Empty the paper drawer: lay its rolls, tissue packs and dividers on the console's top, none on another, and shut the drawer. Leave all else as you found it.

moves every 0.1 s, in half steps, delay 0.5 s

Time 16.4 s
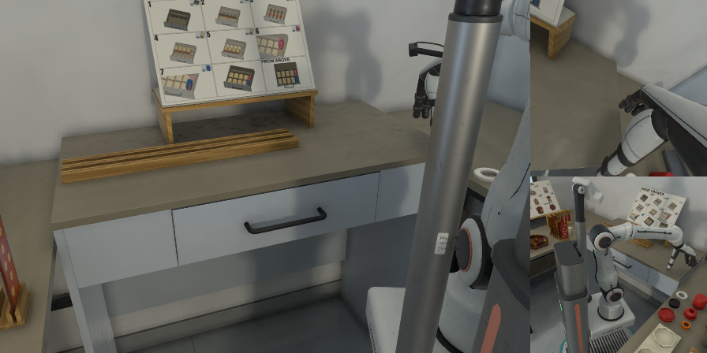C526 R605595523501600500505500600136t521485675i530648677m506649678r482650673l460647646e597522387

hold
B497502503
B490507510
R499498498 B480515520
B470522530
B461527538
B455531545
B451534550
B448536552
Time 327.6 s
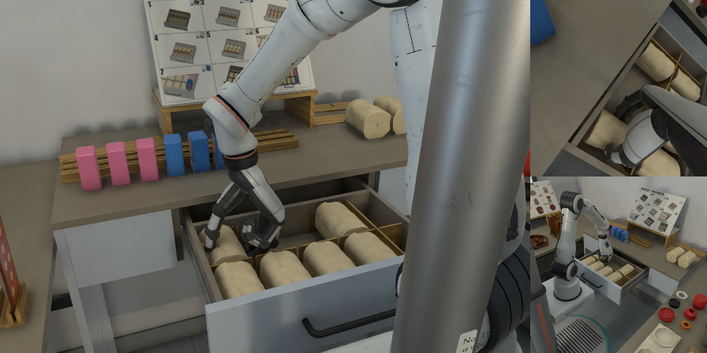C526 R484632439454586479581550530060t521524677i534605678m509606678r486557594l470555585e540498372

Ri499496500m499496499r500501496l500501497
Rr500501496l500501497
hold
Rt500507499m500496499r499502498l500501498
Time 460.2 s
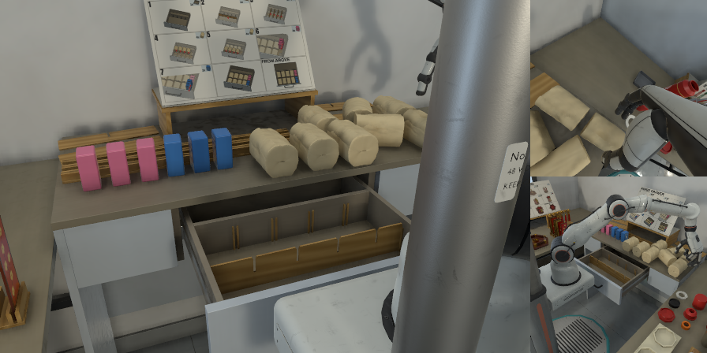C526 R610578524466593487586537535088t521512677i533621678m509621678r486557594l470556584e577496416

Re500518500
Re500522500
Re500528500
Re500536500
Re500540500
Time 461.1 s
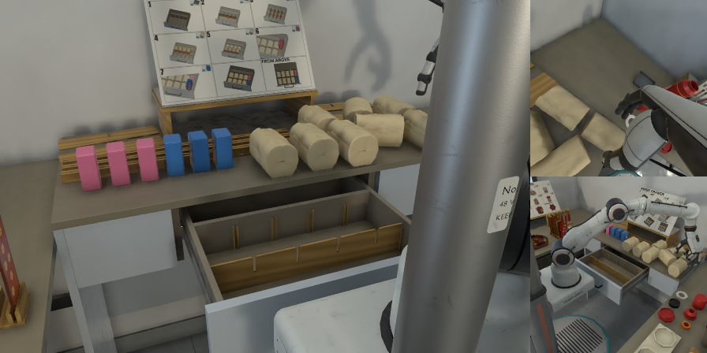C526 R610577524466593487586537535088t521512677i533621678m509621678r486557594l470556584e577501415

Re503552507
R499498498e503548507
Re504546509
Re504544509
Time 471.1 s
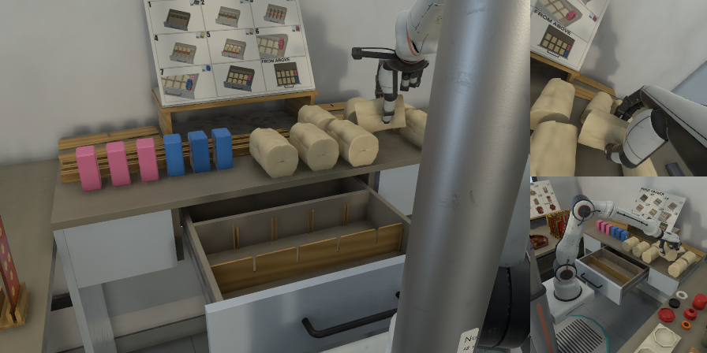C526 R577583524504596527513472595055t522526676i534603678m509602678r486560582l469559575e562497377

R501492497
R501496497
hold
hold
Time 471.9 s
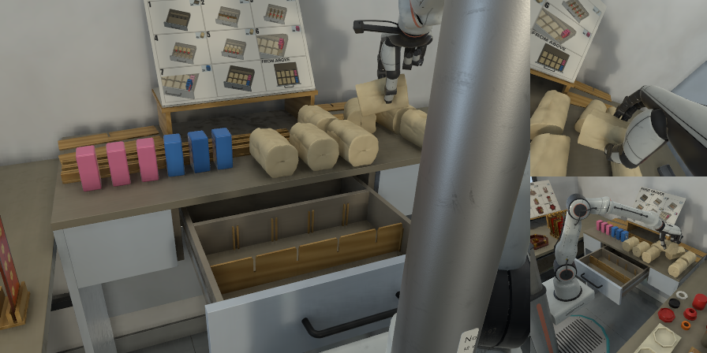C526 R577572523504596527513473595054t522526676i533602678m509602678r486560582l469559575e562496373

hold
hold
hold
hold
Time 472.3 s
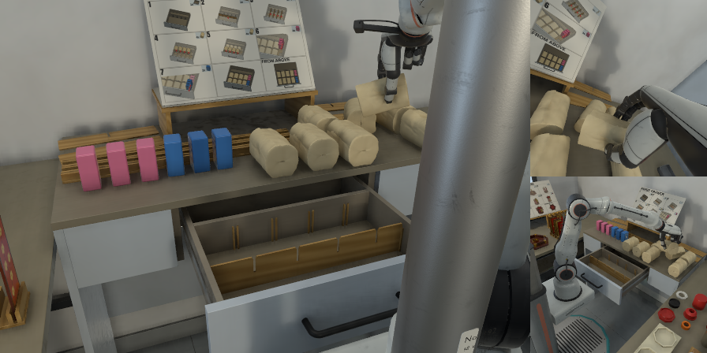C526 R577572523504596527513473595054t522526676i533602678m509602678r486560582l469559575e562496373

hold
hold
hold
hold
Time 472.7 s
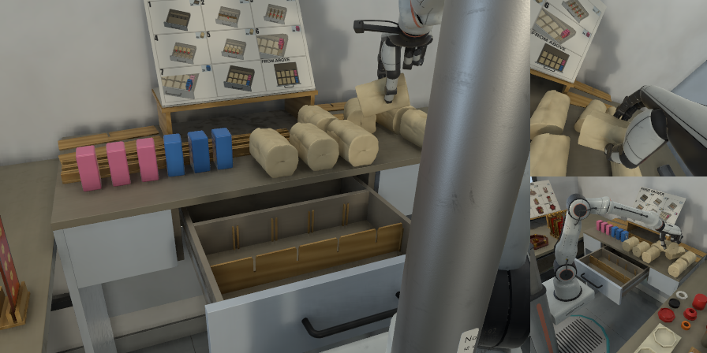C526 R577572523504596527513473595054t522526676i533602678m509602678r486560582l469559575e562496373

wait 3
Rt500506500
hold
hold
R501496497501502502500t500507499
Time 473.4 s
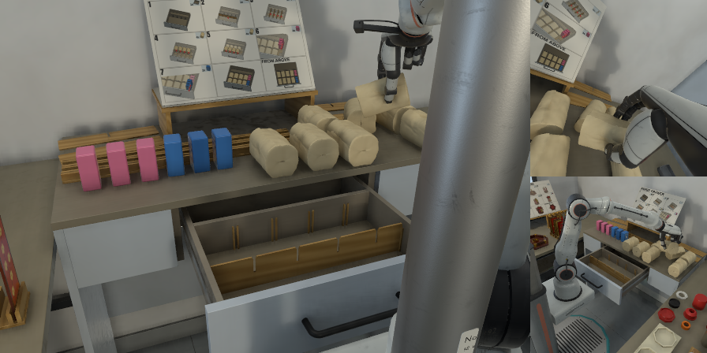C526 R577572523504596527513473595054t522526676i533602678m509602678r486560582l469559575e562496373

R503494497501504504500t500506499i500497500
R504490494502506506500i500498500r499500501l500499501
R503488490501510508500t500504500m500497500r499500502
R502486488501514513500t500504500r500499503l501499502
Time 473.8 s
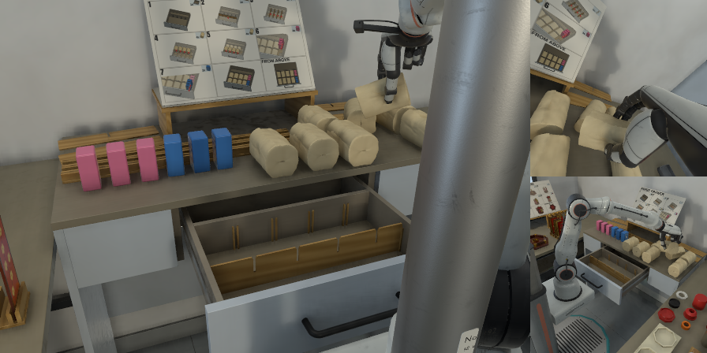C526 R577572523504596527513473595054t522526677i533602678m509602678r486560582l469559575e562496373

R504486488503518512500t500503500m500498500r500499503l501499503
R504490488504522509500r500499504l501499503
R501492487503526507500l500499503
R501496487504528505500i500499500r500499503l500499503
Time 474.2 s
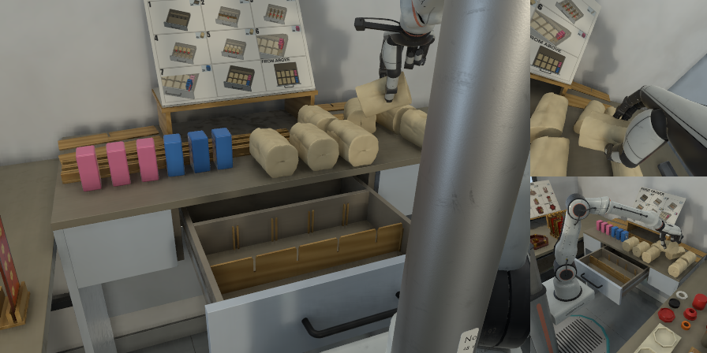C526 R578571522502596528517472594054t522526677i533602678m509602678r486560583l469558575e562496372

R501498487504530505500t500504500r500499503
R500498485504532505500l501500502
R500498485503532503500r500500502
R501498487505532502500t500504499
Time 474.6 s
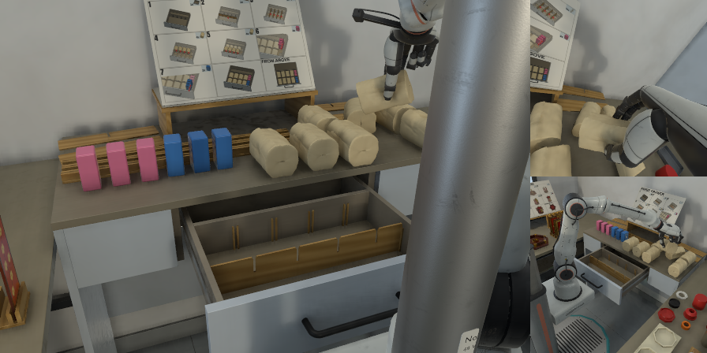C526 R578569520498595530534473590056t521525677i533602678m509602678r486558587l470557579e561495369

R501500487506532504500l500500501
R501500487504532505500
R501500487504534505500
R499502487503534503500t500506499i500498499m500497499
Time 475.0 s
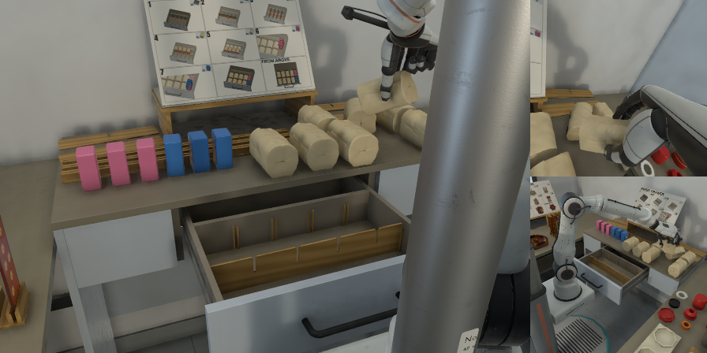C526 R579568517500594533555472579057t521524677i533602678m509602678r486557590l470556582e559494366

R499506487503534503500t500507499r500500498l500500498
R502514488501530502500m500496499r500500497l500501497
R503524490500528500500t500508499i500497500r500501496l500501497
R502532493500522500500m500496499r500501496l501501497
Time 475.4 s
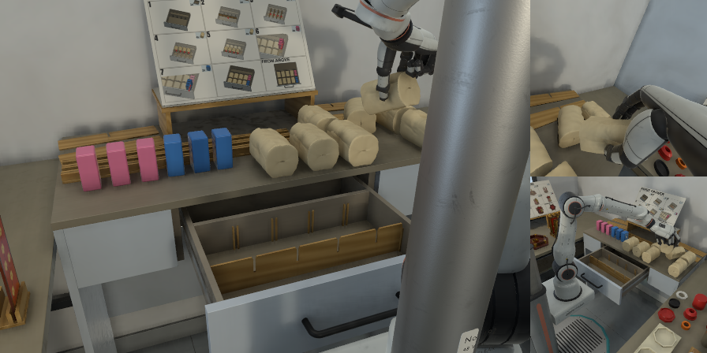C526 R580568514505593537574471561057t521524677i533602678m509602678r486558591l470556583e558494366

R500538496498512501500r500501496l501501497
R503536497498506501500t501505500i500499500r500501497l500501497
R501530497t501504500m500497499l500500499
R499520498r500500501l500499501
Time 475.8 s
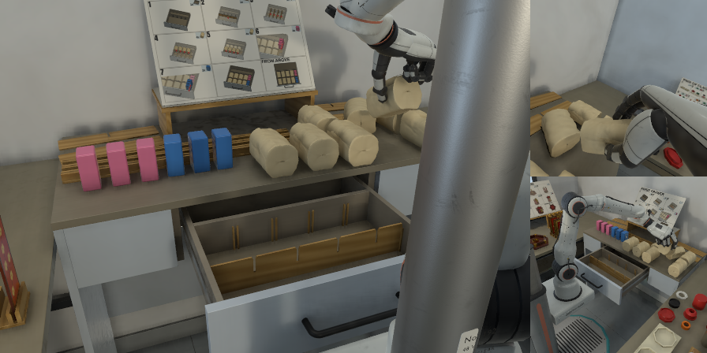C526 R580571512512592537587472541055t521525676i534601678m509602678r486558589l470556580e556495370

R499512498t500504500r500499503l501499502
R499506498r500499503l501499503
Rt500504500m500498500r500499503l500499503
Rr500500503
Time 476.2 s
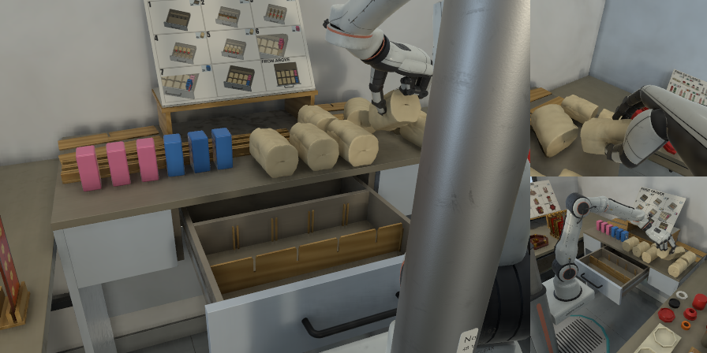C526 R581578511515592536590472533053t521526677i534600678m509602678r486559585l470558577e555497375

Rl500500502
Rr500500502
Rl501500501
hold
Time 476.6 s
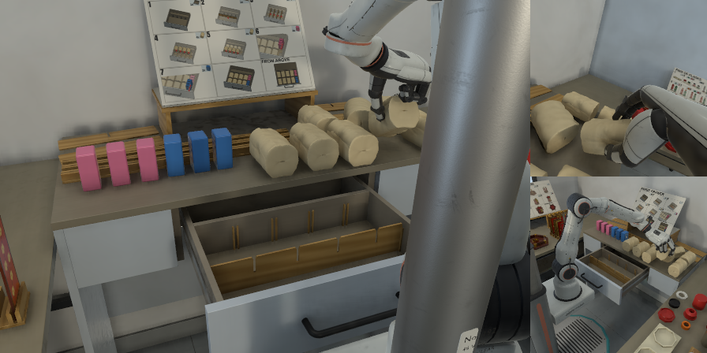C526 R581581511515592536590472533055t521525677i534600678m509601678r486558588l470556579e555497376

Rr500500501l500500501
Rt500504499
hold
hold
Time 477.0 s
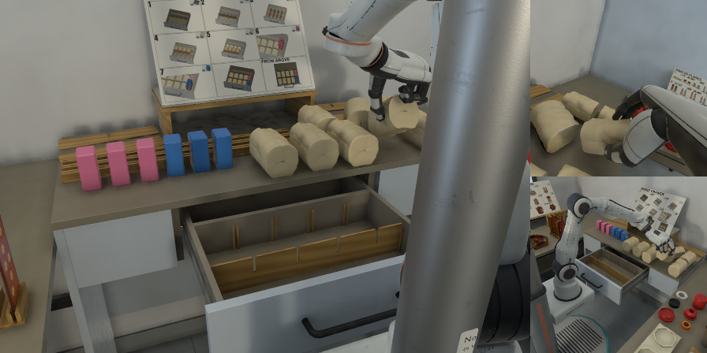C526 R581581511515592536590472533055t521525677i534600678m509602679r486558591l470556582e555497376

hold
R500502504t501508500i500498500m500496499
R496504512t501510499i499497499m500495498r500500496l500501497
R493506514l501501496
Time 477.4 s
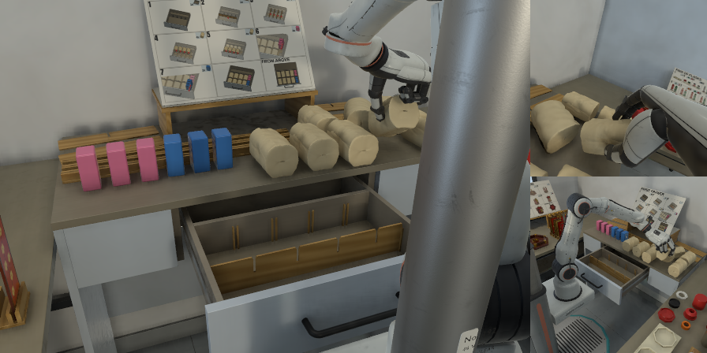C526 R581581511515592536590472533055t521525677i534600678m509602679r486558592l470556583e555497376

R493506514m500495499r500500496
R493506514r500501496l500501497
R493504514r500501496l500501497
R497506508r500501496l500501497
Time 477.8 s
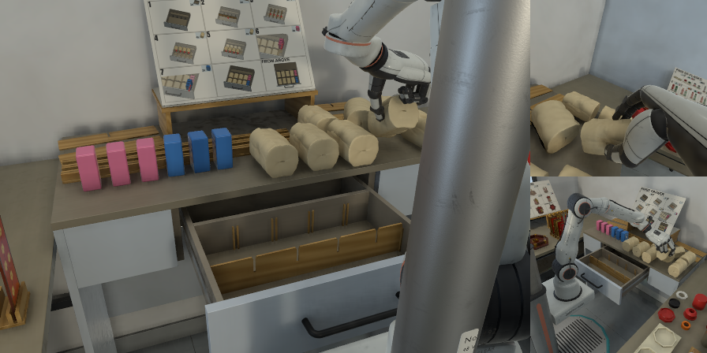C526 R580582512515592536590472533054t521526677i534600678m509602679r486558591l470556583e555497377

R501508504r499501497l500501498
R501506502
R498504501l500500499
R498506501r500501499
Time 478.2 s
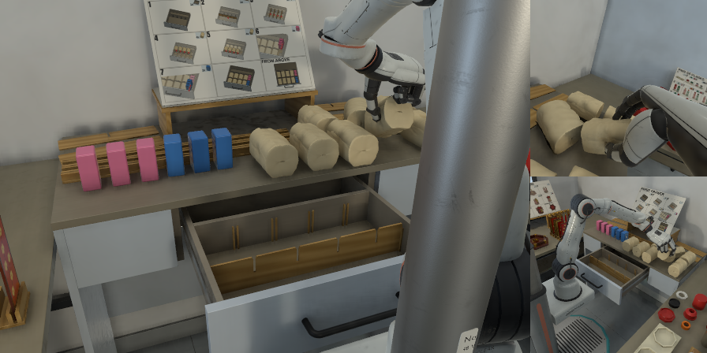C526 R579584516515592536590472533051t522528677i533599677m509601678r486558586l470558578e554499381

R500506500
R502506495
R502506488
R503506486
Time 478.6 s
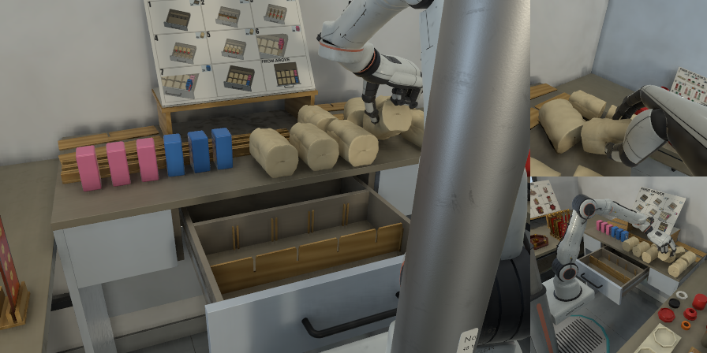C526 R578586517515592536590472533050t522528677i533599677m509601678r485559582l469559575e554500383

R505506485
R506504487
R506504487
R504504488
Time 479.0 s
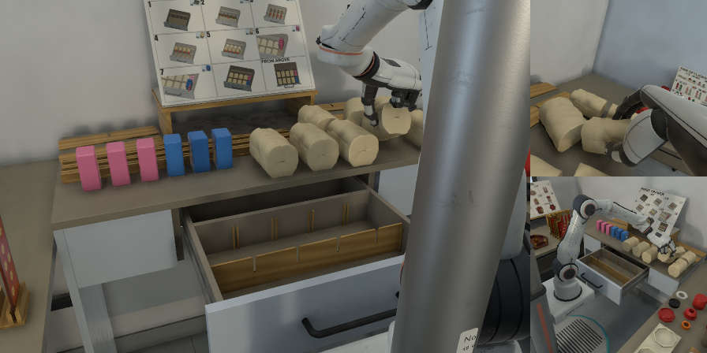C526 R578588517515592536590472533050t522528677i533599677m509601678r486560582l469558574e553500384

R504504488
R504506488
R504508490
R504506490
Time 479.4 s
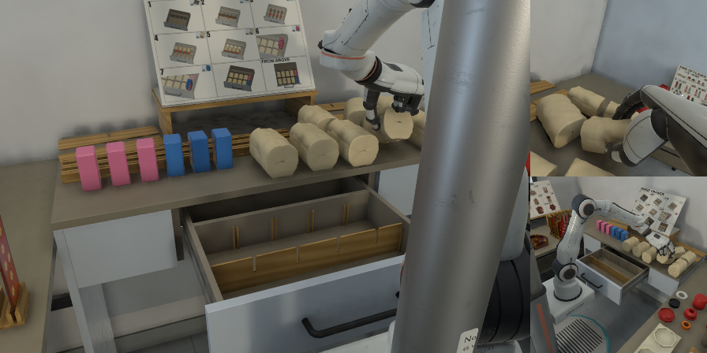C526 R579589515515592536590472533050t522528677i533599677m509601678r486560582l469558574e554499382

R504506490i500497500
R504506490
R503508490
R503506490t500507499
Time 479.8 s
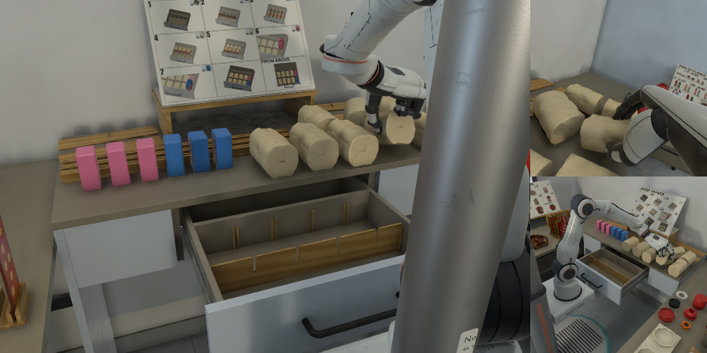C526 R580591512515592536590472533051t522528677i533599677m509601678r486560582l469558574e554499381

R503506490
R503508490
R502508493
R502504495
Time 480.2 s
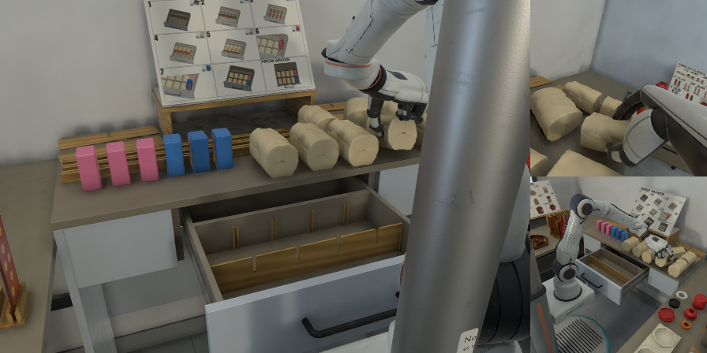C526 R581593511515592536590472533051t522528677i533599678m509600678r486560582l469558574e554499380

hold
hold
hold
R499500503
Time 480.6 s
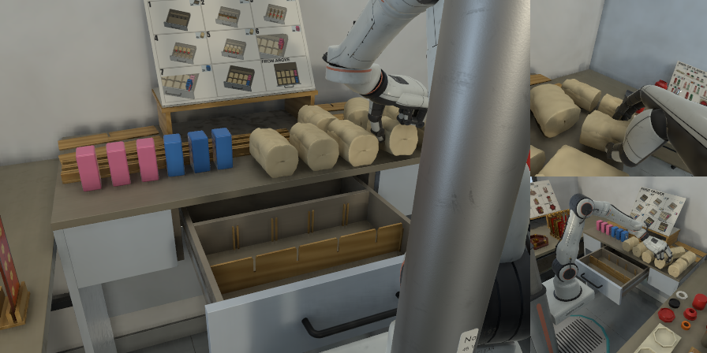C526 R581595509515592536590472533050t522528677i533599678m509600678r486560582l469558574e554498380

R498502505
R498502505
R498500505
R498502505
R497502503
